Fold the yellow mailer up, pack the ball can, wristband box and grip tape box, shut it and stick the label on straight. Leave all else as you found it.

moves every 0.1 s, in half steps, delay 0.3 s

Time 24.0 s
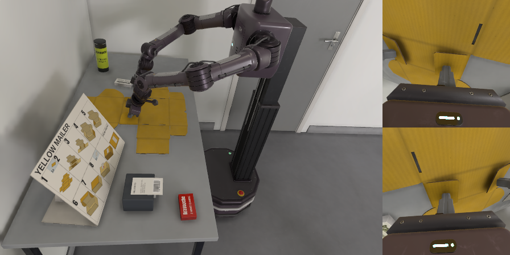C540 R437706545468590471508472404000e509614615 L440706505463590523508528404000e521607451

R499434555502500500500e504462546 L507434445498500500500
R495440583508500501500e504460546 L509442418492500499500
R503468596516500500500e509470539 L518468407483500496500
R540488586519498491500e511478535 L552488422482502488500
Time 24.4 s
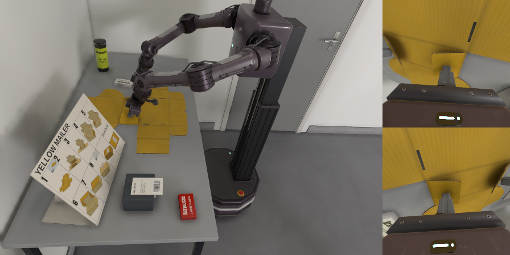C540 R436701549468590471508472404000e509613617 L440701501463590523508528404000e522606449

R583496566518496482500e513480535 L592496449485504480500
R610498552517496478500 L616500464485502476500
R619500545517498478500 L624500474487502476500e519484475
R620510539515498480500 L625510481489502477500e521486475
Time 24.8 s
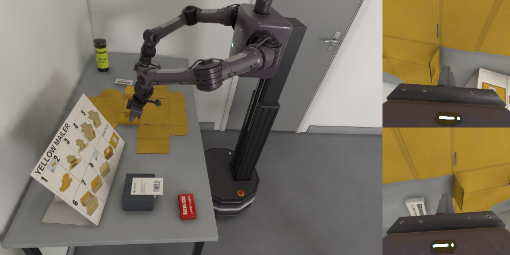C540 R442695568472594482508483402000e512606628 L449695484470594513508517402000e527598438

R620518535512500484500 L623518486491502481500
R619522533510500485500e527504533 L623522486492500485500
R619520531510498485500e526502531 L623520488492500485500
R621522530510500487500e526506527 L623522488492500485500
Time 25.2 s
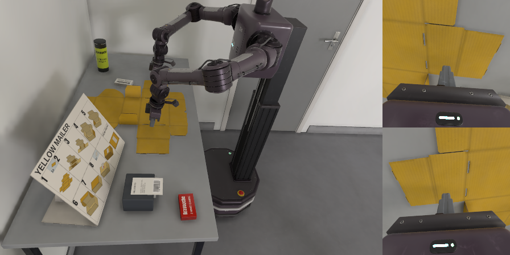C540 R467696577487599493509494401000e517603638 L476697479486599505509506401000e533595430

R611520530508500487500e523506523 L614520489494500485500
R567510517505500491500 L570510495497500490500
R523504505
L500500500
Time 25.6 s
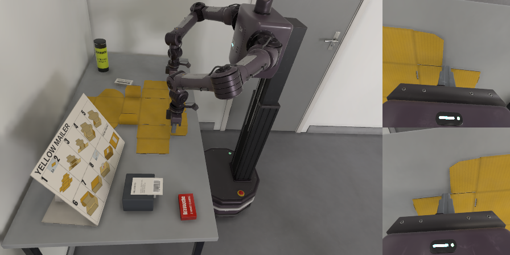C540 R493701585497600500508500400000e524604646 L503701476497600499509499400000e541596424

hold
hold
hold
hold
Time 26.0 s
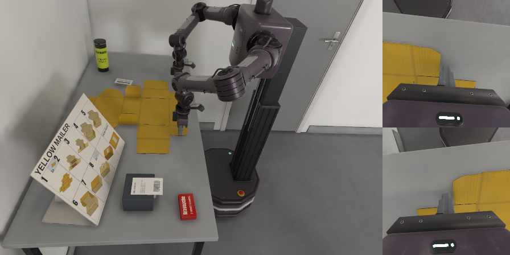C540 R499702586500600502508502400000e526605648 L508702476500600498509498400000e543596422

L502498502
hold
hold
hold
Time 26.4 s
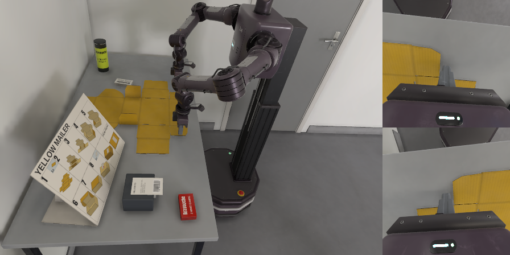C540 R499702586500600502508502400000e526605648 L508702476500600498509498400000e543596422

R502520500 L502522500
R504540499 L502542498
R504538499 L502538498
R502524498 L500524502
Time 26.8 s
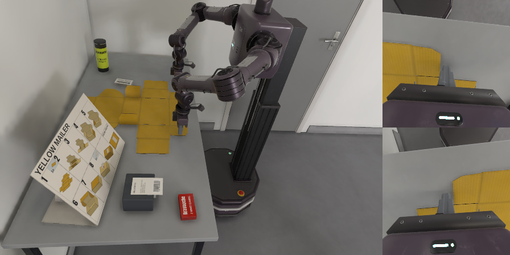C540 R498703586500600501508502400000e526605648 L508703476500600498509498400000e543596422

R504512487 L502512514500502500500
R505502479500500500500 L501502522
R504498481 L500500518
R503494492 L499494510504500499500
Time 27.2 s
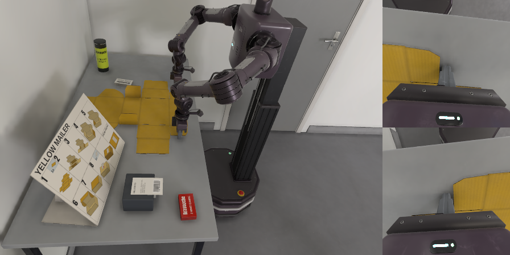C540 R499710586500600502508502400000e525608646 L508710476500600498509498400000e541600424

R501480494494500499500 L501482508506500501500
R503466492488500500500 L501468510510500503500
R502462488486500500500 L502460514512500502500
R503462479486500500500 L501460520514500500500
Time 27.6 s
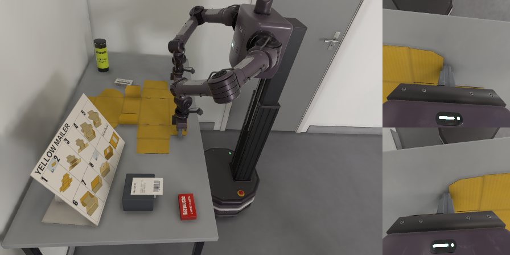C540 R499709583500600502509502400000e524609644 L508709478501600499508499400000e539601425

R503458463484500500500 L499458534516500500500e507484493
R505456445480498499500 L497456553520500501500e502484498
R507468429478498499500 L495470571523500503500
R507490418478500499500 L493490584523500503500
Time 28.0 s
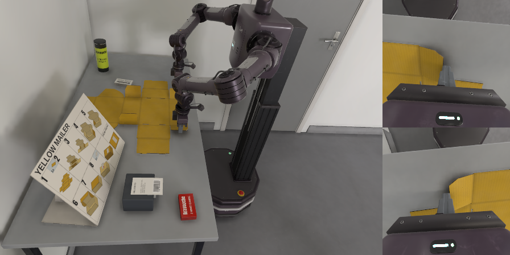C540 R499701582501600493508493401000e527606648 L508702481500600507508507401000e544598422

R506502425482500498500e481512478 L494502575518500502500
R505508429484500498500e478512475 L495506569516500502500
R507520434488500500500 L498520563512500500500
R509532444 L499532555
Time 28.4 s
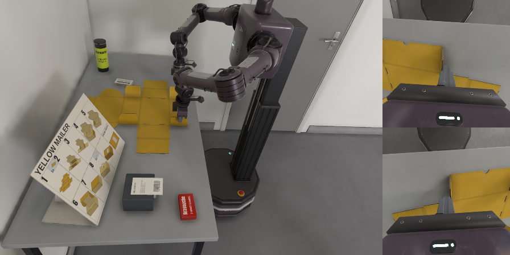C540 R500696567502598479508479403000e526606647 L506696495498598521508521403000e543597422

R507536461 L499536540
R505534473 L499534526
R502526486 L502526516
R503516494 L503518508e491506511
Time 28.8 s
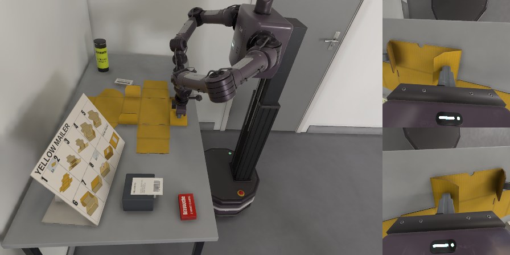C540 R502702554503596473508473404000e521611641 L505702508498596527508527404000e537602428

R502508498
R501496504 L501496496
R499464526 L503464473
R497436555 L505436447498500500500
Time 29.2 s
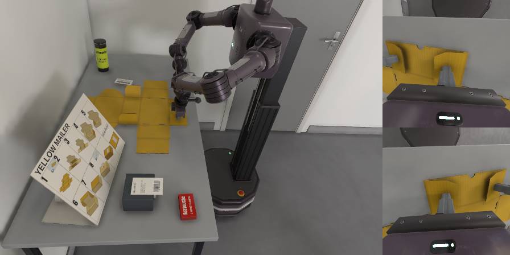C540 R502707551503596473508473404000e520614637 L505707511498596528508528404000e534606432

R497444581508500501500 L510444420492500501500
R496466589516496502500e521462536 L512466410486502498500e534464467
R488470560519476506500 L512470436482502486500
R481462521517454508540 L510462472483504476530
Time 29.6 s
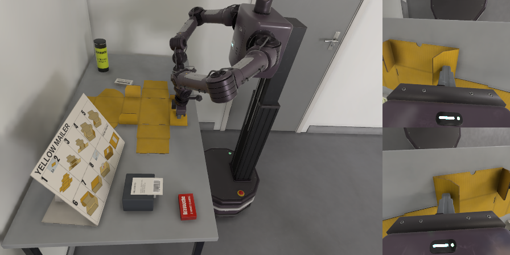C540 R501698559502596473508473404000e523610643 L506698503498596526508526404000e538601426

R473458492515444508540 L512458496482504470500
R468458472515446508540e442456439 L513458508484504470500e439470555
R460472441515462506540e427444405 L519472520486502474500e445470556
R449490416512480502540e425462379 L524490527489500477500e449482555
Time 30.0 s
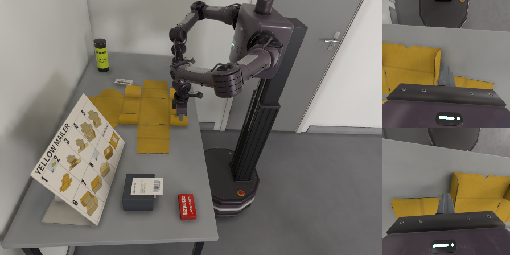C540 R497690569502599486532486406000e523603646 L508691491510598514508514401000e540594424

R443506405510490501540e438476369 L524500529493500481500e458488550
R443518407510494501540e454484367 L518500526494502485500e464488545
R451542418506500503540e472516381 L510500515e480496531
R463562432500506502535e488536407 L505498505e493496511
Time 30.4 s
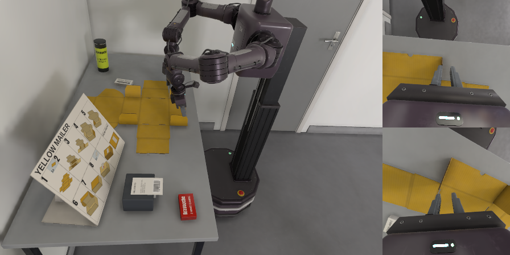C540 R487686555501600496555496416034e509594627 L512686496529596505509503400026e529589435

R481546462e495530444 L504498503
R495516491e500514484 L503498504500500500500
hold
hold
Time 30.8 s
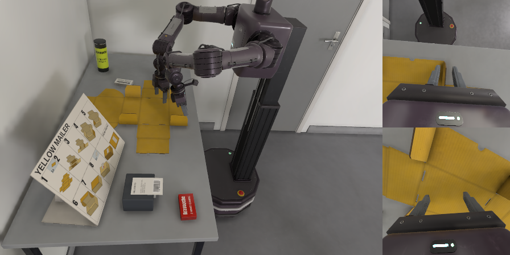C540 R477696538501600500554500416090e503595601 L514686499534594503508500400030e525587441

R502500502
hold
L502500498
hold
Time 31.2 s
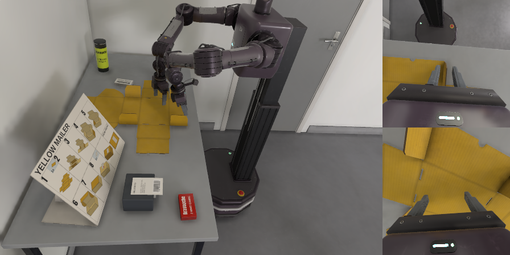C540 R476697538500600500554500416090e503597599 L514686499534594503508500400030e525587441

L502500500
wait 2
R502536500500514500500 L500510502
R500568498500526500500 L498522500
R500556500500520500500 L498526502
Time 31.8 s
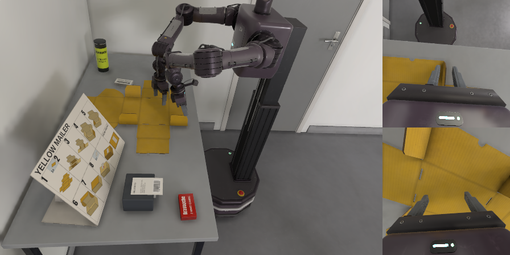C540 R476697537500600500554500416090e503597599 L513687499534594503508500400030e525587441

R500524500 L501526504
R502510502 L503526504
R504508501 L503526504
R504510501 L504526503
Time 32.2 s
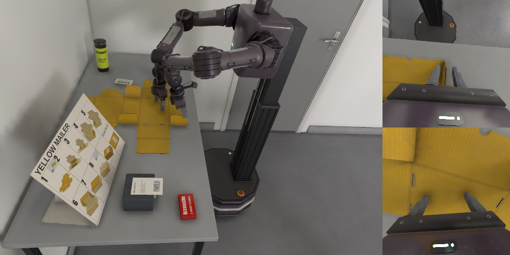C540 R476707537501600500543500410090e504604597 L513691499534594503508500400030e524589442

R502510502 L503524504500500500497
R502514502500500500500 L500514502
R502518502
hold
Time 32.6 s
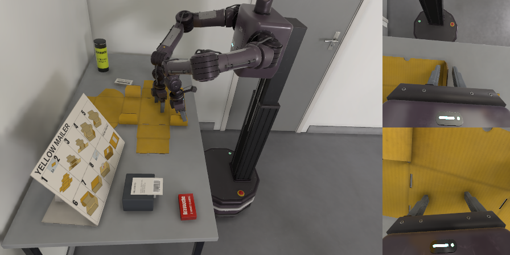C540 R476709537500600500542500409090e504605596 L513697499534594503508500400030e523593444

hold
L498500500500500500497
hold
L500498502500500500497
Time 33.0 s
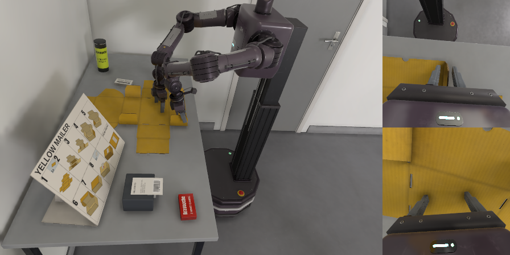C540 R476709537500600500542500409090e504605596 L513699500534594503508500400027e522594444

hold
L500498500500500500497
hold
L500500500500500500497
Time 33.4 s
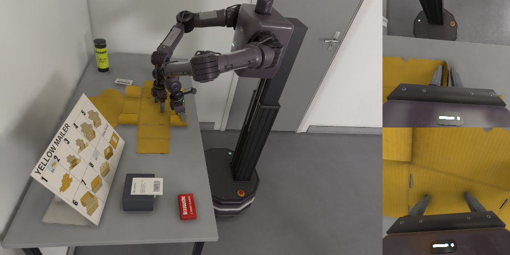C540 R476709537500600500542500409090e504605596 L513699500534594503508500400021e522594444

hold
L500500500500500500497
hold
L498498500500500500497
